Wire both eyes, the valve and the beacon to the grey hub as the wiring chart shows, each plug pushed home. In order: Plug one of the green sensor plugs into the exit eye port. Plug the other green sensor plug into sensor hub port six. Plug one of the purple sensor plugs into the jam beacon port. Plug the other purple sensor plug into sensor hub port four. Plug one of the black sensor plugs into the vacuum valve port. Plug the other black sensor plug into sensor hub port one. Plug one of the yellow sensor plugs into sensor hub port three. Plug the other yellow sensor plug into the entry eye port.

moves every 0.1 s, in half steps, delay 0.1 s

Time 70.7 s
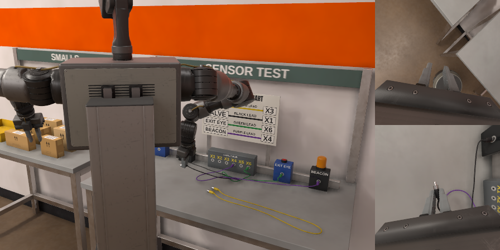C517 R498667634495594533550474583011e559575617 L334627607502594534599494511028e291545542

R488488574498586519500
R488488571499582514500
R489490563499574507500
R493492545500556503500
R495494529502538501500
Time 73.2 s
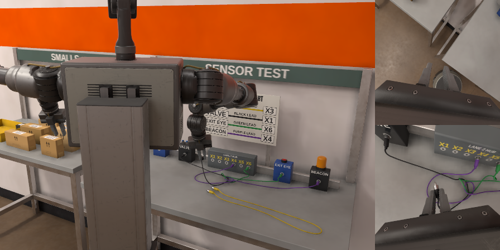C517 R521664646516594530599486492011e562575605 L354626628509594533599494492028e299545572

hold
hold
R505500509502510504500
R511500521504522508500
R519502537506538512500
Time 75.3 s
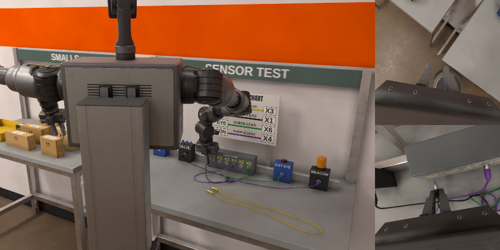C517 R532678667516594530588500453011e556583605 L354627628509594533599494492028e299545572

R506500515
R507500513
R509500517
R511500519
R511500521
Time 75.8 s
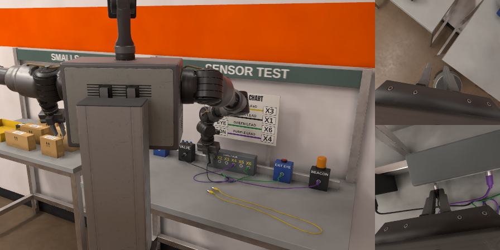C517 R533678670516594530589500454011e554584606 L354626627509594533599494492028e300545572

R514500524
R513500523503502500500
hold
hold
hold
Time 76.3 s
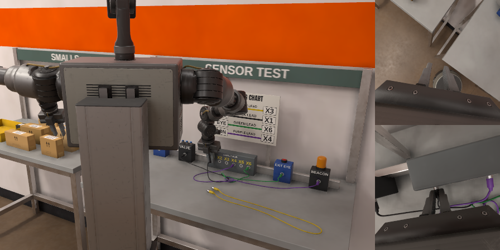C517 R534678671515595528588500453011e552584606 L354626627509594534599494492028e300545572

R509502512
R505502506
R502502501
R500502497
hold
hold
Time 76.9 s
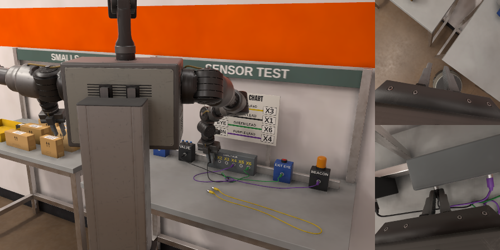C517 R534678671516594530588500453011e554584606 L354627628509594533599494492028e300545572

hold
R500502497500500500517
hold
hold
R500500497
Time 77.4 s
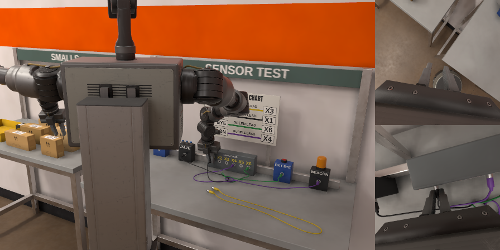C517 R534679671516594531588500453013e554584606 L354627628509594533599494492028e299545572

hold
hold
R500500500
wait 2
R498480493
R492458481
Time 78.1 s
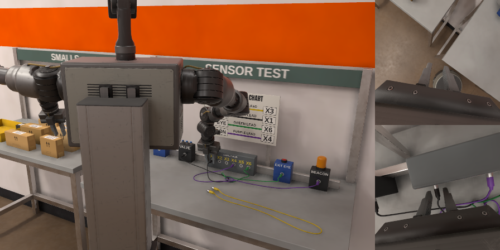C517 R534679671516594530588500453028e554584605 L354627628509594533599494492028e300545572

R482434458498496499500e539462495
R475428428498486499500e553458488
R492450395498458493500e577464466
R514482374496432489500
R531506365494416488500
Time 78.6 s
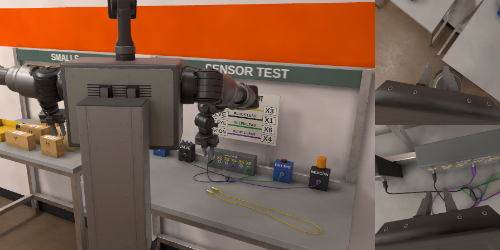C517 R530665658514594532593498464028e566576602 L354627628509594533599494492028e299545572

R534514364493410492500
R533516366494408498500
R526514371494410505500
R523514379496414512500e586482379
R519516391499420514500
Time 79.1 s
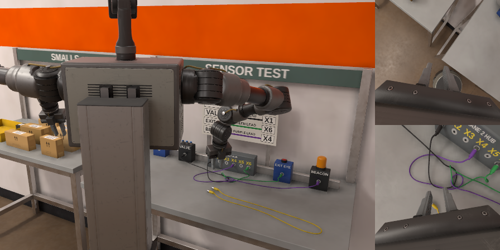C517 R538668624494595531592493538028e592574577 L354626628509594533599494492028e299545572

R512522423500442513500
R502528458501466508500
R499522484501484506500
hold
hold
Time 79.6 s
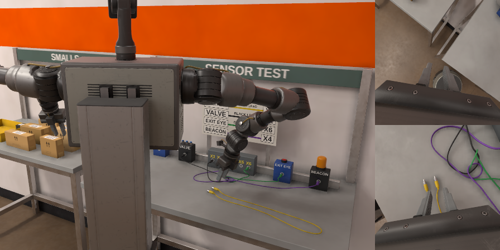C517 R540673607474593524567500574028e601573561 L354626627509594533599494492028e299545572

hold
hold
R494520505500496500500
R487542510500492500500
R480560513500490500500
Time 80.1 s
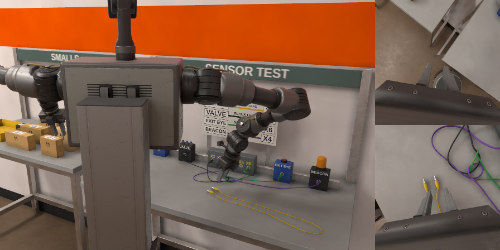C517 R540674608473593524567500575028e601574561 L354626627509594533599494492028e300545572

R481562515500492500500
R483552512500494500500
R488536509
R495518504
hold
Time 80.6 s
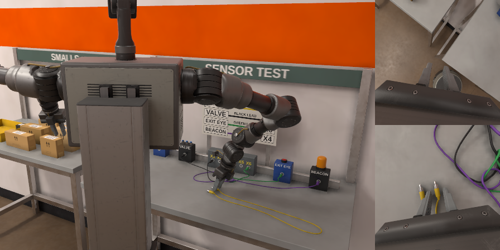C517 R535687611472593522562500579028e595583567 L354627628509594533599494492028e299545572

hold
R500500497500500500472
hold
hold
R500500500
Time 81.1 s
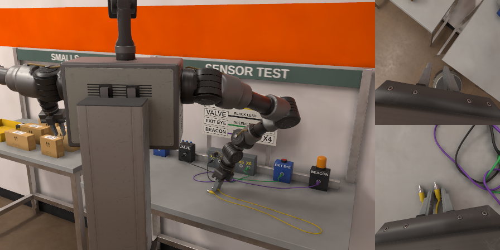C517 R535688611472593522562500579012e595583567 L354627628509594533599494492028e299545572

hold
hold
R500482500
R502460501e512470501
R502430504498504499500
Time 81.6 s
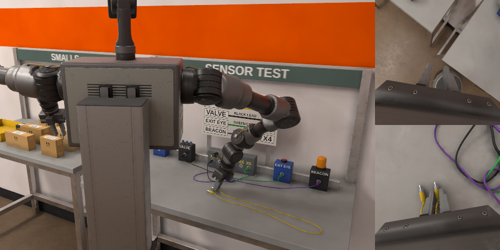C517 R535687611472593522562500579010e595583567 L354627628509594533599494492028e300545572

R503414512498512496500
R509422535499538489500
R516446558499562484500
R521466572501578483500
R521478577504582485500e451494576
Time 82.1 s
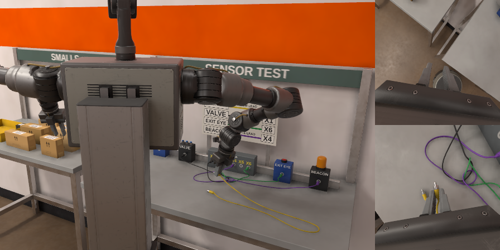C517 R537670617483595527578496562010e596574571 L354626627509594533599494492028e300545572

R520484579506584492500
R520484579507586498500
R520484576506586505500
R518490575507582511500
R518506572506570512500
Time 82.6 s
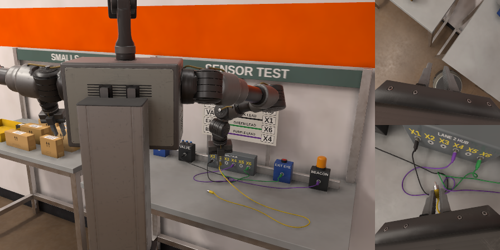C517 R543665636510594532599492493010e585573587 L354627628509594533599494492028e300545572

R519522567505554509500e464514530
R518540559505534506500e467520523
R518552552503516502500
R513550538502504501500
R509540527
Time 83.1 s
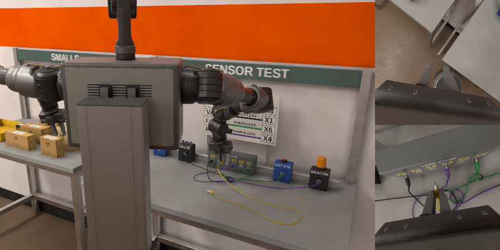C517 R547672652516594530588499453010e576578594 L354627628509594533599494492028e300545572

R505522514
hold
hold
hold
R505504509
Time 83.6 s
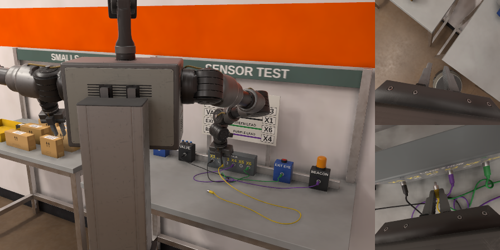C517 R548677656516594530588500453010e573581595 L354627628509594533599494492028e300545572

R511508519
R511506519
R508502516
R507500513
R507500513
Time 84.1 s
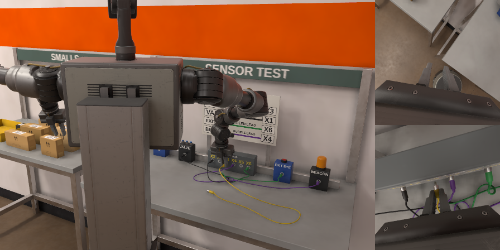C517 R550679659516594530588500453010e572582596 L354627628509594533599494492028e300545572

R509500515
R511500519
R511500521
R513500523
R513500523
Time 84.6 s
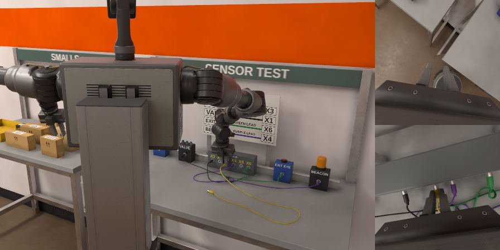C517 R551678661516594529589500454010e570582597 L354626627509594534599494492028e300545572

hold
hold
hold
hold
R507500511
R505500506
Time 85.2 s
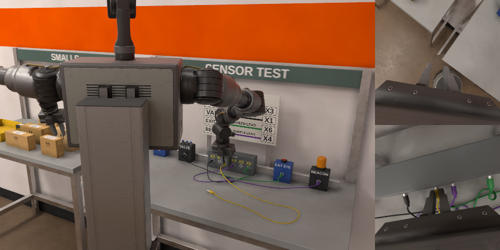C517 R552678662515595529588500453010e569582597 L354626627509594534599494492028e300545572

R502500501
R500502497
R498502496
hold
hold
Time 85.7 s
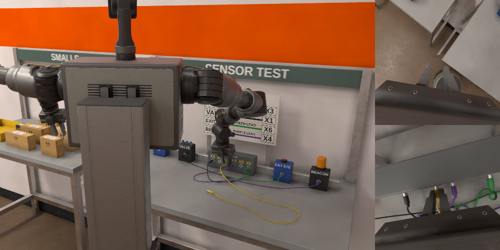C517 R552678662516594531588500453010e571582596 L354626628509594533599494492028e299545572

R498500496499500502518
hold
hold
hold
R500500500
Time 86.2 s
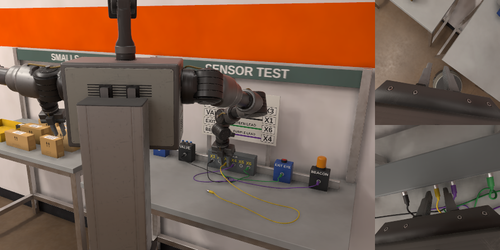C517 R551679661516594530588500453028e571582596 L354626628509594533599494492028e299545572

hold
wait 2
R498480493e505486504 L517512501502508504500
R492458484e516474499 L539526502503518510500
R484438465e530464490 L569544503499532517500
R480428444500498500500e539460482 L590556504497542523500
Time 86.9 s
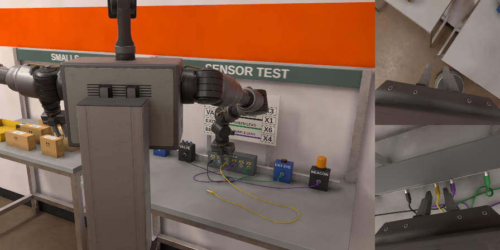C517 R550674660516594530588500453028e572579596 L357629628508594534599497486028e302545576

R493418427498490499500 L606568506492548529500
R513410411500482497500 L615574505489552534500
R532408403498476499500 L617574502481554534500
R540408399500472500500 L617572499476554534500
R541408401499470502500 L612572498467554536500e693540596
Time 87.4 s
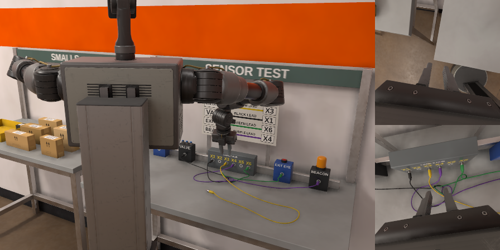C517 R550653642514594533593499463028e588567585 L383646629496597524582517446028e333549613

R541410401498470506500 L611574497460554535500e700540571
R538414408498472509500 L602568498456550531500
R535422416498474509500 L595562498454546527500
R526440434499478507500 L575546495460534519500e650536505
R515458454498484506500 L551530496472522514500e614518497
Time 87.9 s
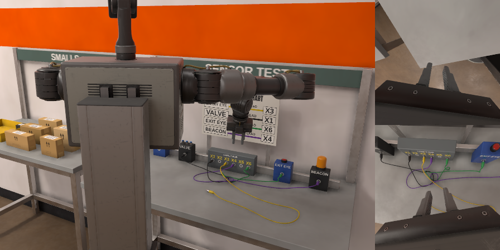C517 R560632618501594535599504487028e606555557 L410664629473596497545510411028e381561629

R506478476 L523514503486510505500e562502498
L506506502496504502500e520500497
Le503498500
hold
hold
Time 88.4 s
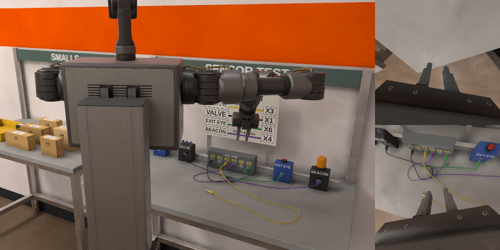C517 R562626612496594534600506494028e609553548 L417668628466593487535500406028e397563628

B500500498
B500500491
R500500500 B500500482
B500500471
L502500501 B500500462
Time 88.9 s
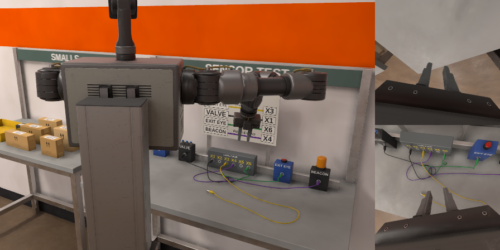C517 R565626609497594534599506491028e609553544 L420668629466593488533500405028e400563630

R502500497 B500500453
R504500495 L504498498 B500500446
B500500438
B500500432
L500500500 B500500427
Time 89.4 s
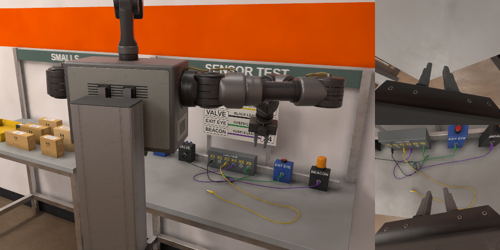C517 R580626587503594534596506474028e613553515 L441668633464593495515500401028e421563637

B500500421
R501500498 B500500419
B500500415
B500500415
B500500416
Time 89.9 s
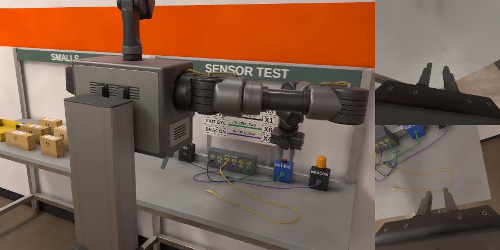C517 R596626548512594532585506448028e607553469 L476668631464593505487500401028e457563640

B500500419
B500500419
B500500424
B500500428
B500500434
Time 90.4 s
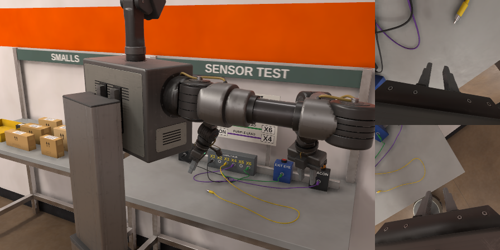C517 R600626503521594527566506425028e587553426 L509668618467593515459500409028e494563632

B500500442
B500500450
B500500458
R499498504 L498500503 B500500467
B500500476
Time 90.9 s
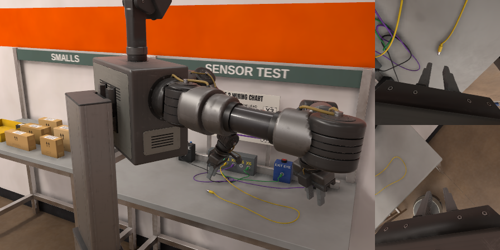C517 R595626473526594522550506413028e567553400 L529668604471593522441500419028e518563621

B500500486
R500500503 L499500502
hold
hold
hold
